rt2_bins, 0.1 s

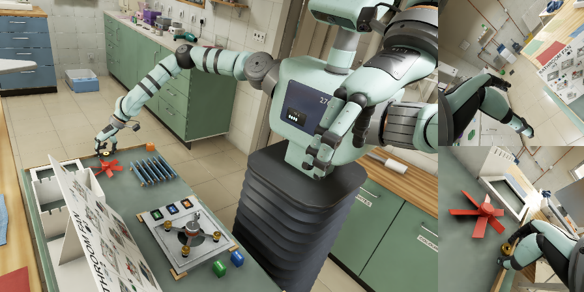R 454 -562 876, 0 0 -100, 100 -9 0, 22, tips 13 15 104, 13 63 106, 5 37 62. L 510 266 1369, 0 0 -100, -100 0 0, 81, tips 13 10 103, 18 -89 104, 3 -90 105. Base. Camera 797 367 1512, -62 -60 -51, -75 65 14

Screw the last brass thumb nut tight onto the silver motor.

0 128 128 128 128 128 128 201 128 130 128 128 126 128 128 128 128 128 128 128 128 128 128 0 128 128 128 128 128 128 128 128 128 128 128 128
